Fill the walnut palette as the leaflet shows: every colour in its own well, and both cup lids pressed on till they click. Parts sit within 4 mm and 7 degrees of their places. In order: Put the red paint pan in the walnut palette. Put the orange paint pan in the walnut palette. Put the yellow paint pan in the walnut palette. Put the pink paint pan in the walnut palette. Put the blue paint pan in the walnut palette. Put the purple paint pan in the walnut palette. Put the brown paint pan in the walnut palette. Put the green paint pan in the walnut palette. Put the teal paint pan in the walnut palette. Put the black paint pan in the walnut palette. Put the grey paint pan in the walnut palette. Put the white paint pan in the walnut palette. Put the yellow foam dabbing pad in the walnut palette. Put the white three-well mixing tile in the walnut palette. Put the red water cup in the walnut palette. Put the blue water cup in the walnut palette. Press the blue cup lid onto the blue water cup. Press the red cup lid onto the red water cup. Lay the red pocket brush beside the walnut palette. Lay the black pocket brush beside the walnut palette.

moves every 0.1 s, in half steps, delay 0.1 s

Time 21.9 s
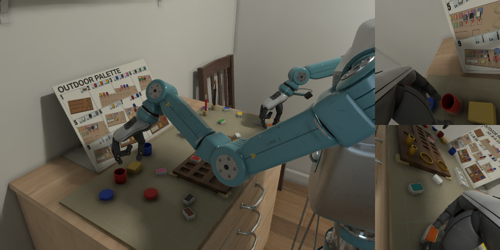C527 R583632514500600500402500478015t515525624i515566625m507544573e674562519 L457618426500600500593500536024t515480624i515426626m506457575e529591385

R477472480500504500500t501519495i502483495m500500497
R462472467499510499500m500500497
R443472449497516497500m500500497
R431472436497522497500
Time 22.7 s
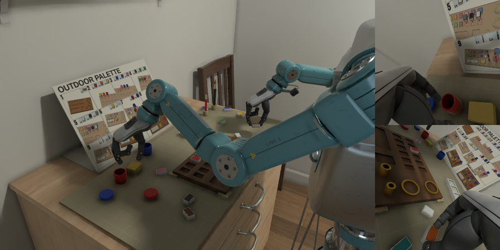C527 R562623496502600497400502498014t515526624i515566625m507544566e655585513 L457618426500600500593500537024t515480624i515426626m506457575e529591385

R421490427496522499500
R421492427497522500500m500501498
R421494427497522500500
R421496427497524500500
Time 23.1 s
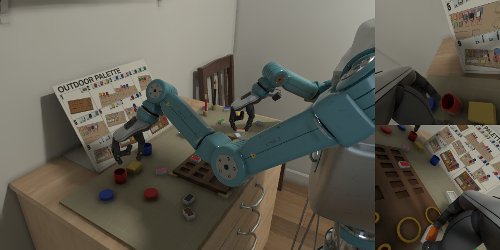C527 R545620480503600494401503515014t515526624i515565625m507544564e632598503 L457618426500600500593500537024t515480624i515426626m506457575e529591385

R422498428497524500500
R422498428496522499500
R422500428496522499500e411486448
R422502428497524500500e415478449
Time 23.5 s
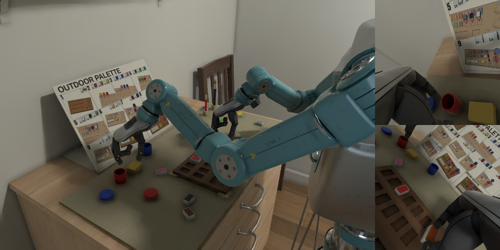C527 R528620465502600491405505532014t515526624i515565625m507545563e611601489 L457618426500600500593500537024t515480624i515426626m506457575e529591385

R422504428499524501500e422480436
R424506427496522501500e425474436
R429508432496518501500e431462453
R438514443499512501500e439456470
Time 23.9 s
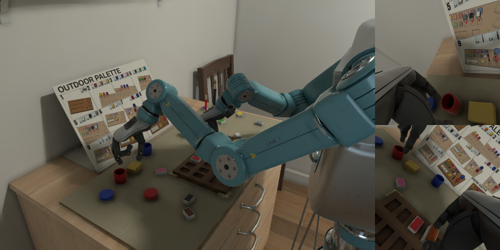C527 R512620449501599489412507547014t515526624i515565625m507545563e593596477 L457618426500600500593500537024t515480624i515426626m506457575e529591385

R459528465499506501500e462468487
R480536483e484484501
R493526496e497496506
R499510501e501500504
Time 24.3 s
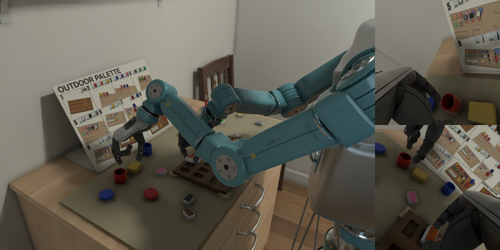C527 R502625440501599488415507553014t515526624i515565625m507545563e584589473 L457618426500600500593500537024t515480624i515426626m506457575e529591385

Re503500503
hold
hold
R501508499
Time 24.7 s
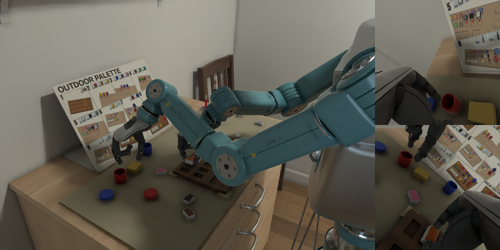C527 R502626441500599487415507552014t515526624i515565625m507545563e584589473 L457618426500600500593500536024t515480624i515426626m506457575e529591385

R503512500e500498508
R503510503e497494514
R500506506503500500500e494490514
R499506499511500500500e486484503
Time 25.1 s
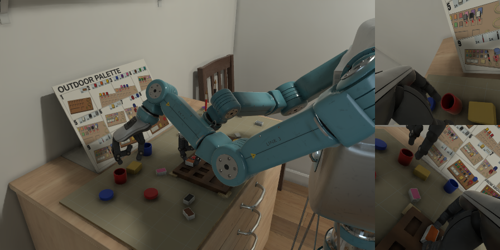C527 R502628441500599488415507552014t515526624i515565625m507545563e584589475 L457618426500600500593500536024t515480624i515426626m506457575e529591385

R500506494520500500500
R500504494514500500500
hold
hold
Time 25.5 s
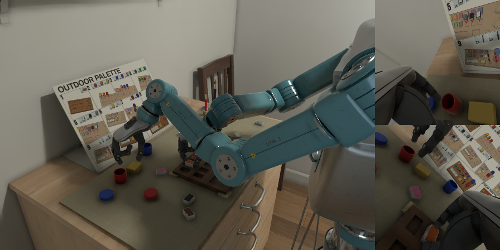C527 R502629441500600497415501553014t515526624i515565625m507545563e582586474 L457618426500600500593500537024t515480624i515426626m506457575e529591385

Rt500514496i502487496
Rt500505499i501495499
Rt500499500i500501500
Rt500499500i500501500
Rt500498500i500502500
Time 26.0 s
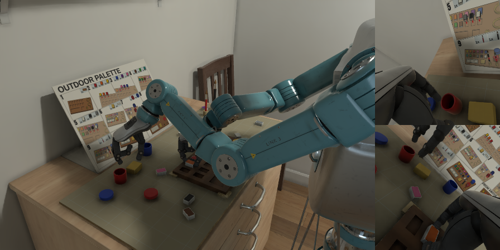C527 R502629440500600497415501553016t515525624i515566625m507545563e582586474 L457618426500600500593500536024t515480624i515426626m506457575e529591385

R501498501t500498500i500502500
R504484507t500495500i500506500m500500502e494486517
R508468520500502500500i500507500m500499506e492474537
R524468547500508500500i500505500m500498507e500470562
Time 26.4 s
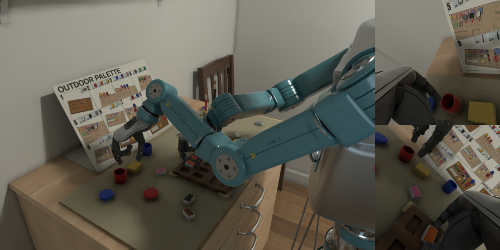C527 R503628441500600497415501553020t515522624i515570625m507545563e581585475 L457618426500600500593500536024t515480624i515426626m506457575e529591385

R538478572501514499500m499499507e520484574
R545488588501524499500m499500506e533498566
R547492589499530499500e538506555
R548494588499534499500e540508548
